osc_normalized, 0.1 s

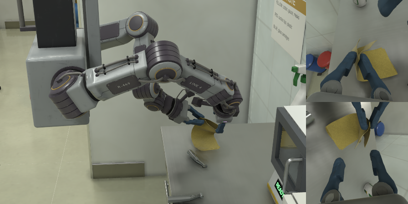R 484 -60 114, 3 64 -76, 5 76 64, 48. L 442 22 79, 87 5 -50, -22 -85 -47, 2. Base. Camera 121 -1342 773, 11 91 -41, 99 -12 -1

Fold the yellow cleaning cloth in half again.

[0.000, 0.000, 0.000, 0.000, 0.000, 0.000, -0.34, 0.000, 0.000, 0.000, 0.000, 0.000, 0.000, 0.87, 0.000, 0.000, 0.000]
